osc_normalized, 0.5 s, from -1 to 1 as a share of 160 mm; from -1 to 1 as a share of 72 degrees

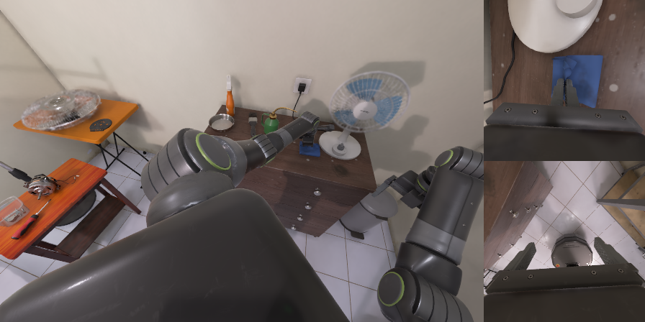R 598 44 979, 0 0 -100, 0 -100 0, 110. L 705 468 838, 45 9 -89, -62 -69 -38, 3. Camera 94 71 1468, 30 56 -77, 88 -48 0

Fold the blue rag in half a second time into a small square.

[0.000, 0.000, 0.000, 0.000, 0.000, 0.000, -1.00, 0.038, 0.034, -0.056, 0.018, -0.013, -0.001, 0.59]
